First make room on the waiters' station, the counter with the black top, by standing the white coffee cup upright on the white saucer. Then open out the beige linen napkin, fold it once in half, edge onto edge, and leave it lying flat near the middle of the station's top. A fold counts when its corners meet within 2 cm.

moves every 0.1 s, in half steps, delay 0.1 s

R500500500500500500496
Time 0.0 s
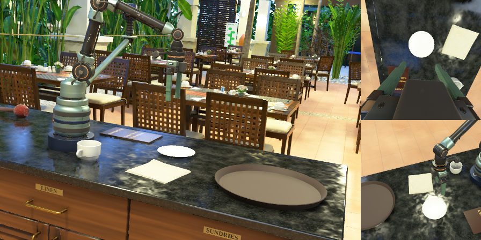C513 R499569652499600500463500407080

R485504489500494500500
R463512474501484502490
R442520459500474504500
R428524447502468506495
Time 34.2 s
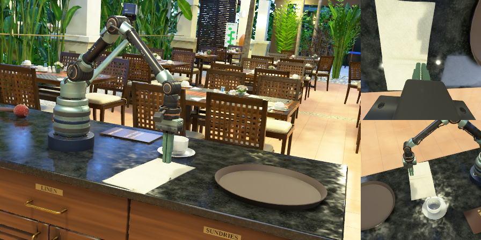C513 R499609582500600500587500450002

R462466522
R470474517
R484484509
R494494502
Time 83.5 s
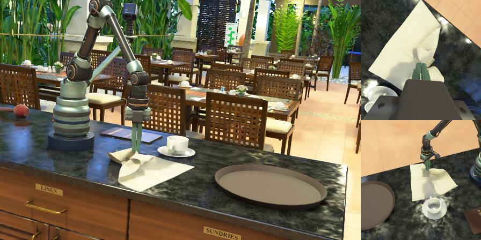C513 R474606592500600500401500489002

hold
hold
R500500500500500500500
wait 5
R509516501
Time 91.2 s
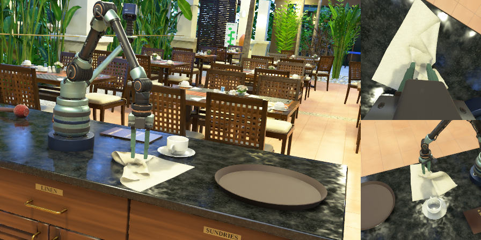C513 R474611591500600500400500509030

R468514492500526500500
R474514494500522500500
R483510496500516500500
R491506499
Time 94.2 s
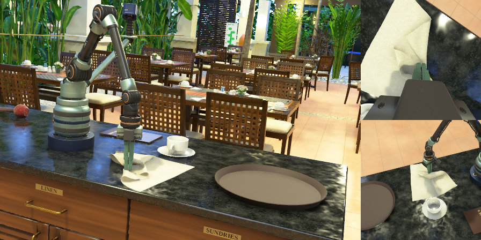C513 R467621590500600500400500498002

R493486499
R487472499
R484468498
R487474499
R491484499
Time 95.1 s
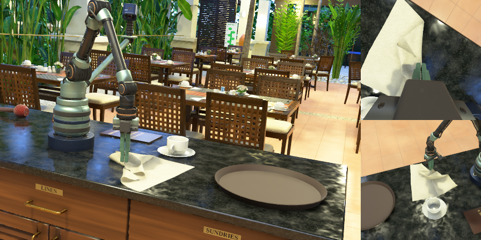C513 R464614589500600500400500498002

hold
hold
hold
hold
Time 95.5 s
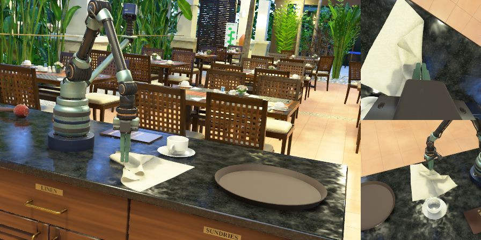C513 R464614589500600500400500498002

hold
hold
hold
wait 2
R474494500500508500500
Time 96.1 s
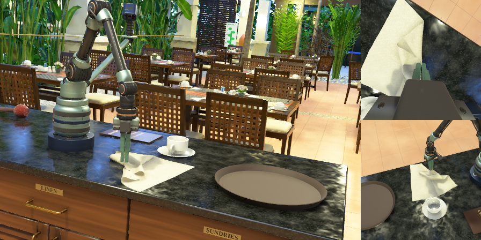C513 R464614589500600500400500498002

R450486499500514500500
R436486498500518500500
R430490499500520500500
R426494498500522500500
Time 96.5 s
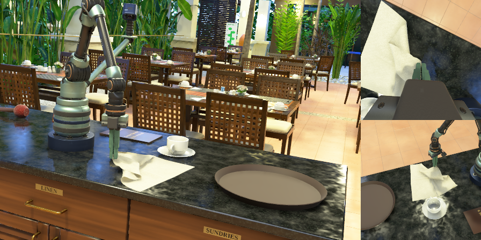C513 R451611589501600499401501511002

R426500498500522500500
R426504498501522502500
R426508498501522502500
R428512499500520500500
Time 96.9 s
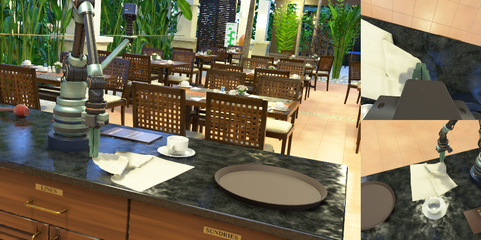C513 R437612589500600499403501526002

R428518499500520500500
R430522499503520501500
R435524499503520501500
R447524498502516499500
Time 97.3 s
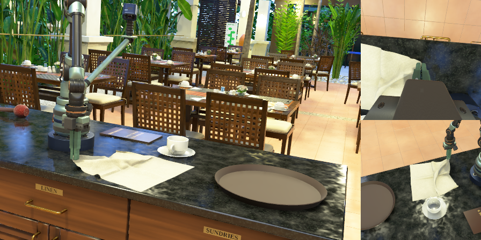C513 R420616589500600500409500542002

R461520499502510499500
R480510498500506500500
R495504498500502500500
R500500500
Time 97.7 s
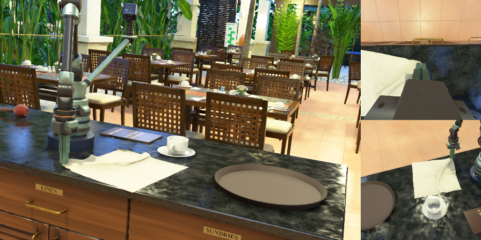C513 R415619589500600501412500547002

hold
R500500500500500500512
R498504501
R496510502500500500514
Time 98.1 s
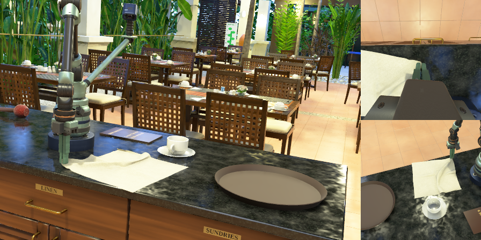C513 R414619589500600501412499547012

R492510506503500501500
R489504509504500500504
R488498507504500500500
R488494507504500500500
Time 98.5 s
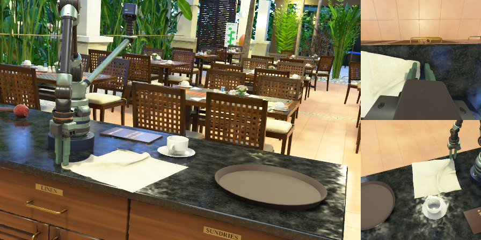C513 R413621590500600503412498547020

R493482505
R497466503
R498470501
R500488500
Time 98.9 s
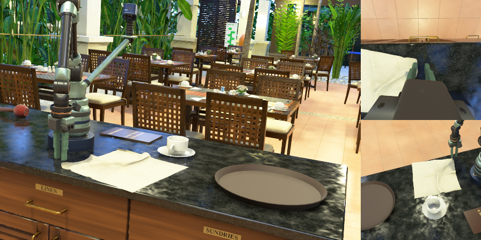C513 R411615591500600504412498547020

hold
hold
R503496501502498499512
R509484507504490500500
R518472516504480500520
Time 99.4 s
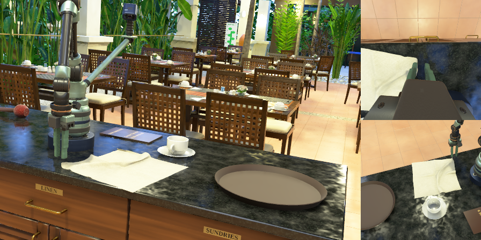C513 R412614591499600506411497545021

R526470522504472500500
R530474526506468500500
R533484527504466500500
R530496524502468499500
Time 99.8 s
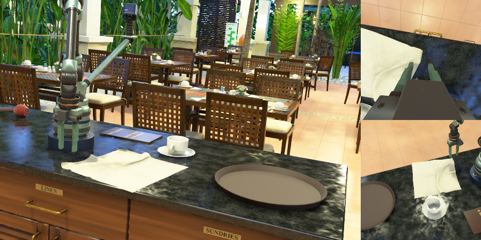C513 R418608596498600509403496525040

R520500516502476499500
R506500504502490499503
hold
hold
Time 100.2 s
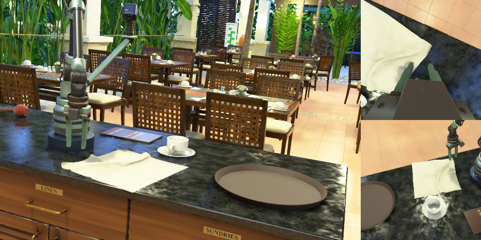C513 R422608599497600509401496511040

hold
hold
hold
hold
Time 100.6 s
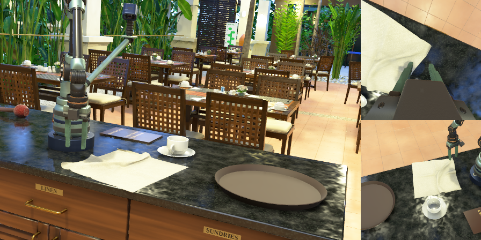C513 R421608599497600510401496511043

R514500507503488501507
R529500512504478500500
R540500514503470501500
R543500515502466499500
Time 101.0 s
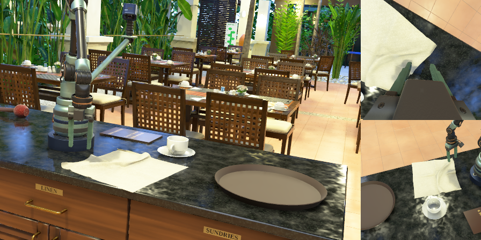C513 R426608601495599511400495500050

R544500516499464498500
R544500516498464496500
R540502518499464498500
R536502518501464497500
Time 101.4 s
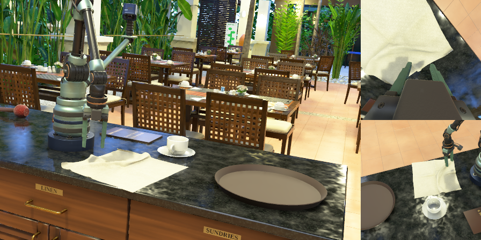C513 R437608605494599509405497469050

R531502522501464497500
R526502526502464499500
R524504527502464499500
R522504528502464499500
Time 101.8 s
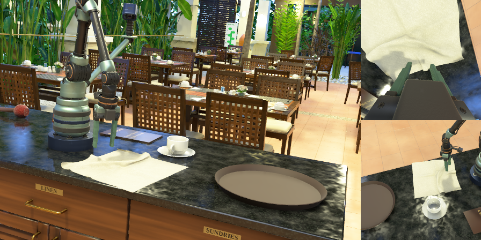C513 R444609611492599508417498444050

R523504529502464499500
R523504529501464497500
R522504528501464497500
R522502528502464499500
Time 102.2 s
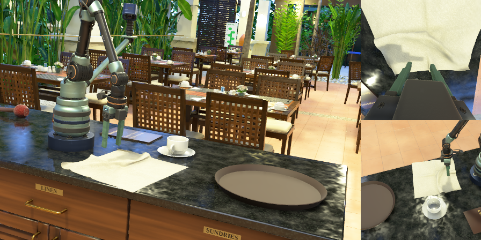C513 R449609617491599507433499426050

R524502527502464499500
R524506527502464499500
R524518531502468499500
R525528533499472498500
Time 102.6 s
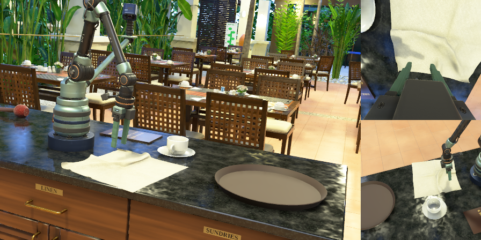C513 R455611625490599506458501409050

R520534528499480498500
R513534521499488498500
R506520510500494500500
hold
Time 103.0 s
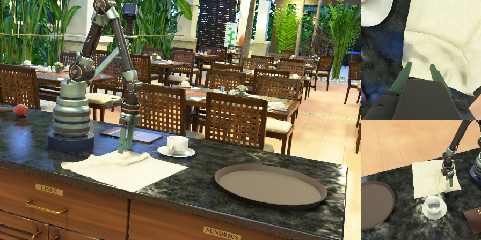C513 R459618630490599504469501405050

hold
hold
hold
hold
R500504500
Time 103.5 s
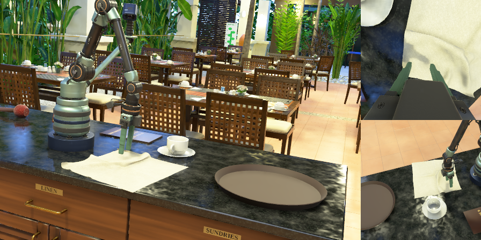C513 R459618630490599504469501405050

R499508498
R499508498
R501508497
R502510499
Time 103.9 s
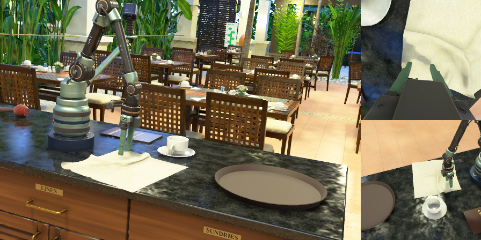C513 R459619630490599504469501405050

R500510500
R498510501
R500510500
R500510500
